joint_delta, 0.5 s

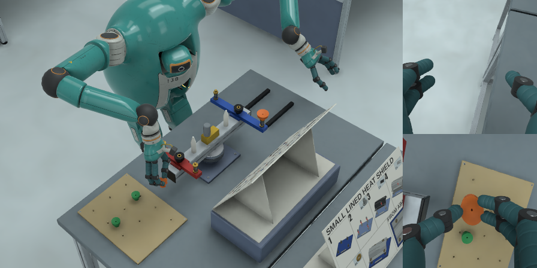R joints 110 92 -100 107 -91 66 -75, 507 -396 149, 32 -10 -94, 37 -90 22, 19, tips 0 -17 142, 12 17 145, -12 21 145. L joints 67 92 -69 119 -143 59 -3, 541 429 100, 70 26 -67, 34 -94 -1, 90, tips 0 54 146, 12 -53 147, -12 -53 146. Torso joints 469. Base. Camera 1457 -1041 1560, -52 45 -73, 68 74 -3

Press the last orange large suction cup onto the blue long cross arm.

R585518539717419532653485t500529484i500477490m500472487 L498497498497499500500501t500500500i500500500m500500501 T501 B500500500
